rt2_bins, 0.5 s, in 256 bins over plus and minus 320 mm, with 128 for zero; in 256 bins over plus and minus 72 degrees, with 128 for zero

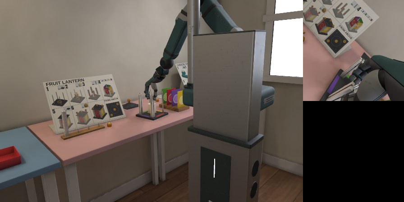R 17 536 135, -2 -1 -100, -3 100 -1, 34, tips 15 22 125, 21 72 126, 4 72 126. Base. Camera -881 -428 437, 66 71 -24, 72 -69 -4

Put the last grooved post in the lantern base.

0 133 140 153 128 128 126 164 128 128 128 128 128 128 128 128 128 128 128 128
